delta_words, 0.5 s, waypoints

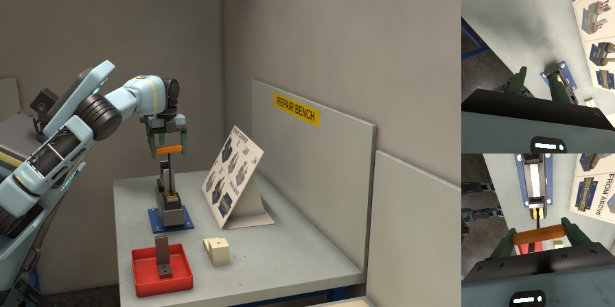R -210 414 1464, 0 100 0, 92 0 38, 89. L -296 446 1744, 0 100 0, 86 0 -51, 46. Base. Camera 1546, -1 28 96, 100 2 0

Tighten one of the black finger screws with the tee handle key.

R right 1 up 8 ccw 41 close 10 L right 0 B500500500
